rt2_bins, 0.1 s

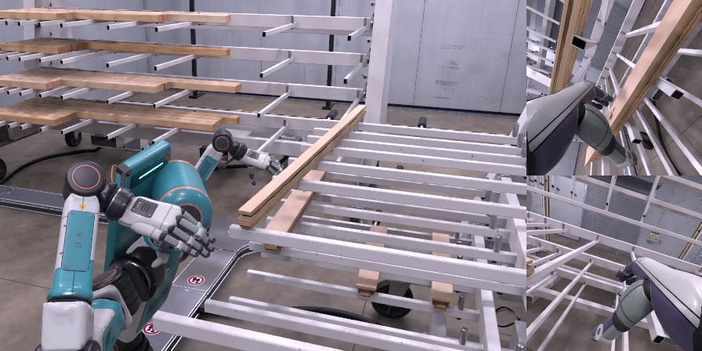R 332 -231 523, 33 38 -86, 94 -13 30, 93, tips 15 -10 122, 21 103 119, 4 105 123, -13 105 119, -28 102 98. L 235 612 325, 25 39 -89, -97 8 -23, 93, tips 15 10 122, 21 -103 119, 4 -105 123, -13 -106 119, -28 -102 98. Camera 745 -1036 1008, -28 89 -36, 95 31 1

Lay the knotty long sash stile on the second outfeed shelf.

0 128 128 128 128 128 128 0 128 128 128 128 128 128 128 128 128 128 128 128 128 128 128 121 127 128 129 127 126 0 128 128 128 128 128 128 128 128 128 128 128 128 128 128 128
